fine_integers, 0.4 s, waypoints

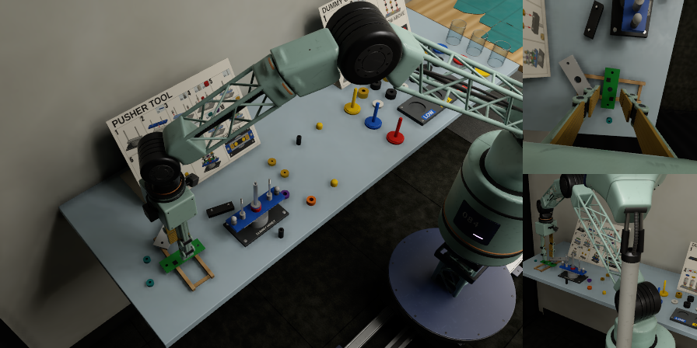R 886 -459 75, 0 0 -100, 6 100 0, 52. Base. Camera 1187 209 1197, -42 -48 -77, -75 66 0
88570,-45860,7470,-1005,-31374,46,5169,0,0,0

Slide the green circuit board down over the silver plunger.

88673,-45801,3539,-1007,-31386,56,5169,9,-1,0
